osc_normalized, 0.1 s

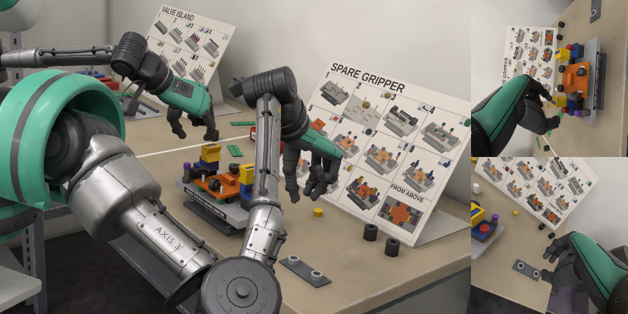R 364 -443 154, 0 0 -100, 87 -50 0, 19, tips 15 30 124, 24 64 125, 6 64 125, -10 40 66, -22 39 59. L 497 -166 160, 51 14 -85, -30 95 -3, 20, tips 15 -22 124, 15 -71 126, 6 -44 74, -10 -40 66, -21 -39 59. Base. Camera -583 -725 593, 85 37 -36, 42 -91 6

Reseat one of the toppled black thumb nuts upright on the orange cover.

[0.000, 0.000, 0.000, 0.000, 0.000, 0.000, 0.60, 0.000, 0.000, 0.000, 0.000, 0.000, 0.000, 0.000, 0.000, 0.000, 0.000, 0.000, 0.000, 0.000, 0.000, 0.000, -0.002, -0.029, -0.052, 0.009, -0.013, 0.006, 0.58, 0.000, 0.000, 0.000, 0.000, 0.000, 0.000, 0.000, 0.000, 0.000, 0.000, 0.000, 0.000, 0.000, 0.000, 0.000, 0.000, 0.000, 0.000]
